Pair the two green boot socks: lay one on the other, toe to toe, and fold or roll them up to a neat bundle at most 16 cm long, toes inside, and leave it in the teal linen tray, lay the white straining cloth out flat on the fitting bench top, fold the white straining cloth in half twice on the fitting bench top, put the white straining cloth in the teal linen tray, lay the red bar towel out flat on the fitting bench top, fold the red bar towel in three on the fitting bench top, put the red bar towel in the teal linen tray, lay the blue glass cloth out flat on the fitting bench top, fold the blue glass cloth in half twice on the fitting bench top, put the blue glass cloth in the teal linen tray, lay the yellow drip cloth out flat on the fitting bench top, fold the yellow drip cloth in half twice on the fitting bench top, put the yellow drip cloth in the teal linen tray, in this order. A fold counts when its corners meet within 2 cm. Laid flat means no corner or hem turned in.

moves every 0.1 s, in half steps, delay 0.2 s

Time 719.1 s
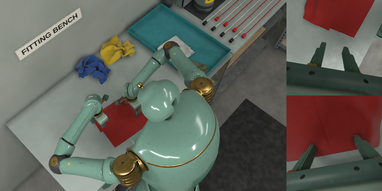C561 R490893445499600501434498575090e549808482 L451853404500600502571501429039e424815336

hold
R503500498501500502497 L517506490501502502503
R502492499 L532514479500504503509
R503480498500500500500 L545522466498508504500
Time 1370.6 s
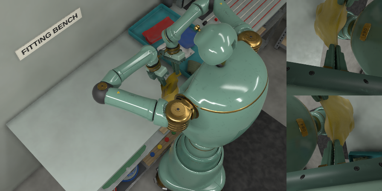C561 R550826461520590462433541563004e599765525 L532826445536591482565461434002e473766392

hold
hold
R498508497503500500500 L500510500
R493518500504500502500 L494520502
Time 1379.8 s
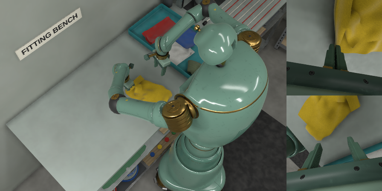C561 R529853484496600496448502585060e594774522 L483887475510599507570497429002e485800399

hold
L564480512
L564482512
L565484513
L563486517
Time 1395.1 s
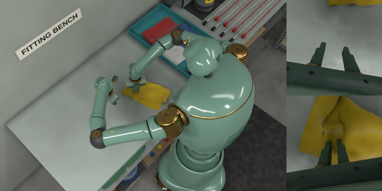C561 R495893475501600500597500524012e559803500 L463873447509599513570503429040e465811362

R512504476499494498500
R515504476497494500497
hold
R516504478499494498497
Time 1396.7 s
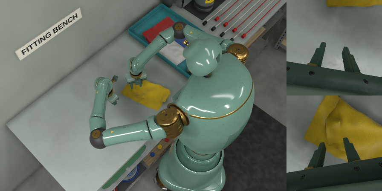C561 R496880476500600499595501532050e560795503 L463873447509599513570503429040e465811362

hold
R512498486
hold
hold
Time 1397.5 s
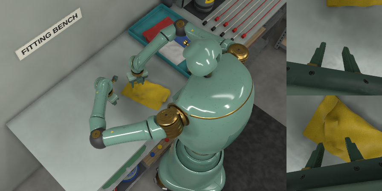C561 R497877476500600500592500540050e562792505 L463873447509599513570503429040e465811362

R510504490500462500500
R512504489500460500500
R512506489500460500500
R509506488500460500500
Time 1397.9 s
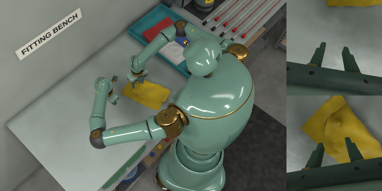C561 R498878476501600499581500559050e562794506 L463874447509599513570503429040e465811362

R509506488500460500500
R510506490500458500500
R510506490500458500500
R508506491500458500503
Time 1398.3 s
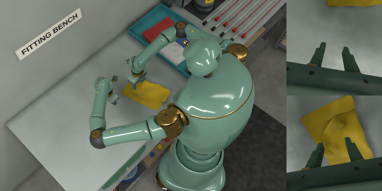C561 R498879476501600499561500579050e563797507 L463874447509599513570503429040e465811362

R507508490500460500500
R507508490499460498497
R507508490500458500500
R509510486500458500500
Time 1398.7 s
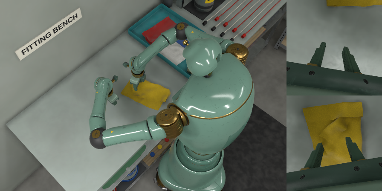C561 R498881476501600499536500593053e564800507 L463874447509599513570503429040e465811362

R509510486500458500500
R506510485498458501500
R508510487498458501500
R508510487500460500500e488532477
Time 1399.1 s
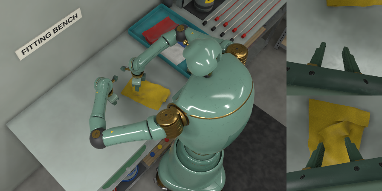C561 R498883476502600500507500600048e564804507 L463873447509599513570503429040e465811362

R508510487500462500500
R506508488501466502500
R508506487500472500500
R508504484498478501500
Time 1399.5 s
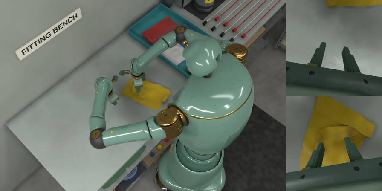C561 R498886476502600500480500598048e564806506 L463874447509599513570503429040e465812362

hold
hold
R508496484500496500500
hold
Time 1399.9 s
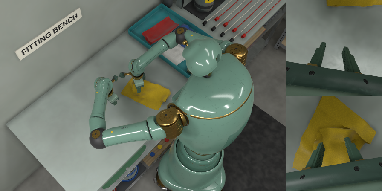C561 R498887476501600500470501595048e564808506 L463873447509599513570503429040e465812362

R508498484
R506504485500494500500
R506508485
R506510485500492500500
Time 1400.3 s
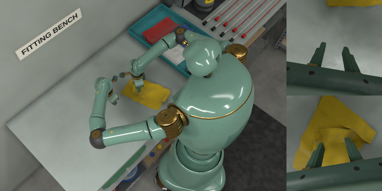C561 R498888477501600500470500595048e564808506 L463873447509599513570503429040e465812362

R505510484
R504510482500492503500
R504508482500492503500
hold
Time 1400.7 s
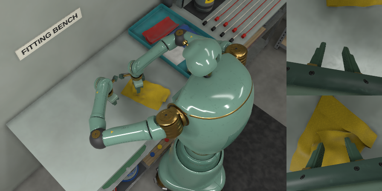C561 R497891477502600501468500595048e564810505 L463873447509599513570503429040e465812362

hold
R511496482500494500500
hold
hold
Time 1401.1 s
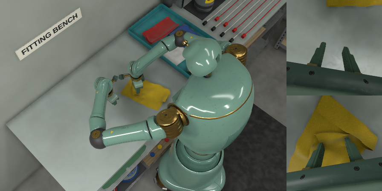C561 R496892477501600501467499594048e563811504 L463873447509599513570503429040e465812362

hold
R509498478
R509500478
R510502480
R510502480
R510502480
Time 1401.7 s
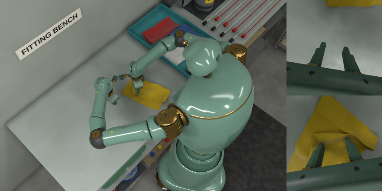C561 R496892477501600501467499594048e563811504 L463873447509599513570503429040e465812362

R510502480
R510500480498494501500
R512500479
R512502479
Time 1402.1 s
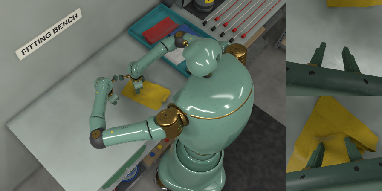C561 R496893477501600501467499594048e563812503 L463873447509599513570503429040e465812362

hold
R512500479
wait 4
R512500479497494500500
hold
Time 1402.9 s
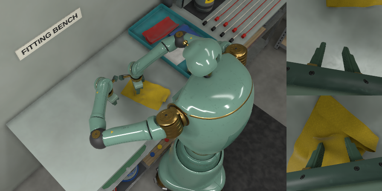C561 R496893477501600501467499594048e564812504 L463873447509599513570503429040e465812362

R512500479497492500497
hold
R512502476499494498497
hold
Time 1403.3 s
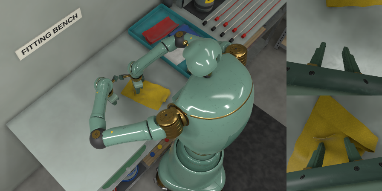C561 R496893477501600500467500594045e564813504 L463873447509599513570503429040e465812362

R512500476498492501497
hold
R514500475497492500497
hold
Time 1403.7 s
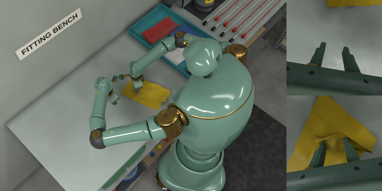C561 R496893478501600500467500594040e564812504 L463873447509599513570503429040e465812362

R512500473497494500497
hold
R512500473498492501497
hold
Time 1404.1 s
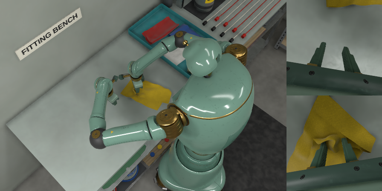C561 R496893478501600500468500595035e564813504 L463873447509599513570503429040e465812362

R514500475497492500497
hold
R512500476499494498497
hold
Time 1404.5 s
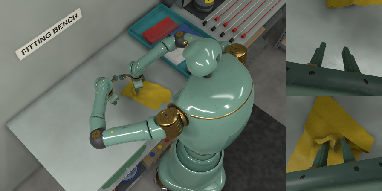C561 R496893478501600500467500594029e564813504 L463873447509599513570503429040e465812362

R512500473498492501497
hold
R512500476
hold
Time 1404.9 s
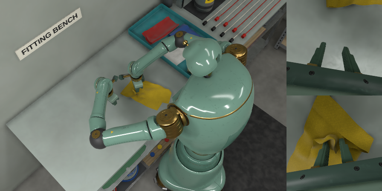C561 R496893478501600500467500595024e564812504 L463873447509599513570503429040e465812362

hold
hold
hold
hold
hold
hold
hold
hold
hold
hold
hold
hold
hold
hold
hold
hold
hold
R512502476
hold
R512500476
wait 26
R512502476499492498497
hold
R514500475497494500497
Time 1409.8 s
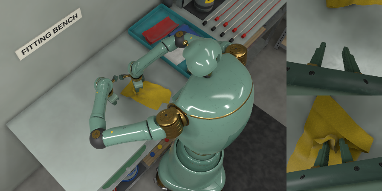C561 R496893478501600500467500594024e564813504 L463873447509599513570503429040e465812362

hold
R511500474498492501497
hold
R512500473497492500497
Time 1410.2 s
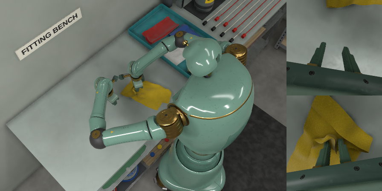C561 R496893478501600500468500595017e564813504 L463873447509599513570503429040e465812362

hold
R512500476497494500497
hold
R512500473498492501497
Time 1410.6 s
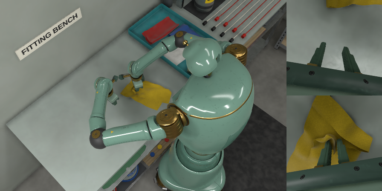C561 R496893478501600500467500594012e564813504 L463873447509599513570503429040e465812362

hold
R512500473499492498497
hold
R512500476498494501497
